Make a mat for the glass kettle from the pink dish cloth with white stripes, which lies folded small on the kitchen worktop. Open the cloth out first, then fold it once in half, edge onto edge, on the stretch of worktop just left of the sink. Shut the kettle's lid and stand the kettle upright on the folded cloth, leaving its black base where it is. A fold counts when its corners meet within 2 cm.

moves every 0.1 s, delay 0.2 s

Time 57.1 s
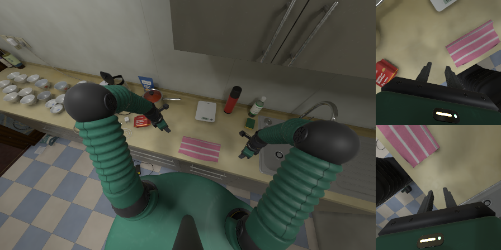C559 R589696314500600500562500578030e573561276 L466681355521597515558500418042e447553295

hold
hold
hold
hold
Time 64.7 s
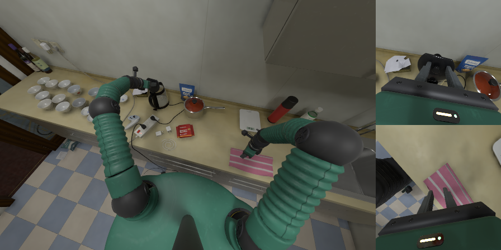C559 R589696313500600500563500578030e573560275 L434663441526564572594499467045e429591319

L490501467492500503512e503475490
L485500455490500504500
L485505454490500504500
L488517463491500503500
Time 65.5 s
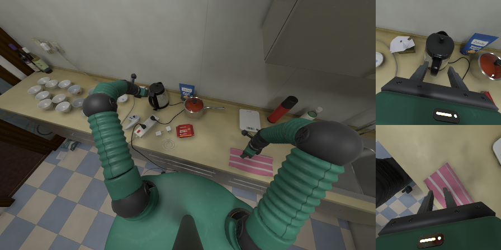C559 R589696313500600500563500578030e572560275 L426676420520580557594500467059e429581315

L499507494
hold
hold
hold
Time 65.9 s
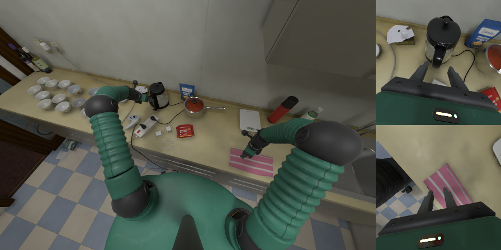C559 R589696313500600500563500578030e573560275 L425683417519582554594500467059e428584316

hold
hold
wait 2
L503511507500501500500
L505524515
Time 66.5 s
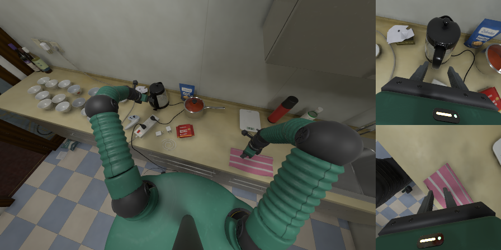C559 R589696313500600500563500578030e573560275 L425683417519582554594500467059e428584316

L506528517500501500500
L506524516
L506520514
L505518511
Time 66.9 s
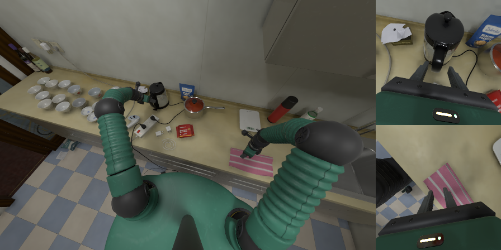C559 R589696313500600500563500578030e573560275 L427692423520582553594500465059e430597322

L505516509
L504514509
L504510508
L504508506
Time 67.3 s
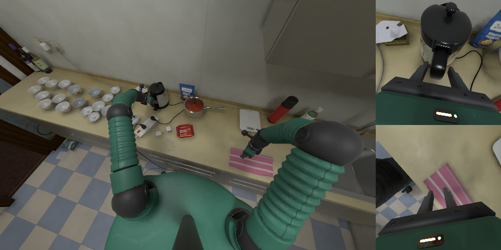C559 R589696313500600500563500578030e573560275 L429701429520582553594500465059e432608325

hold
L501500499
hold
hold
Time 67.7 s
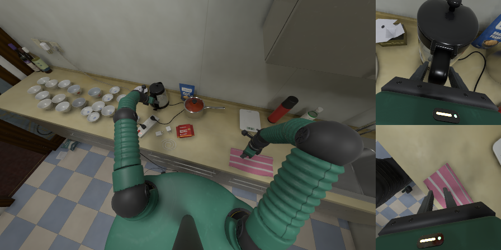C559 R589696313500600500563500578030e573560275 L430704431520582554594500465059e433613326

L501497498500500500460
L501497498500500500460
L501498498500500500460
L502498499500500500461
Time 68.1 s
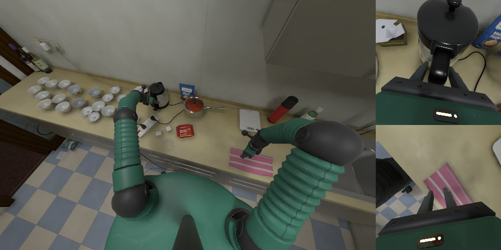C559 R589696313500600500563500578030e573560275 L430704431520582554594500466047e433613326

L502498499
hold
hold
hold
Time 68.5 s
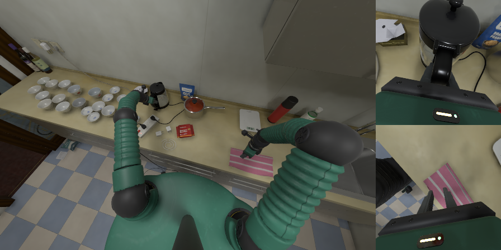C559 R589696313500600500563500578030e573560275 L430704431520582554594500466029e433613326

L501491498
L501483498
L501474498
L501468498
L499463495
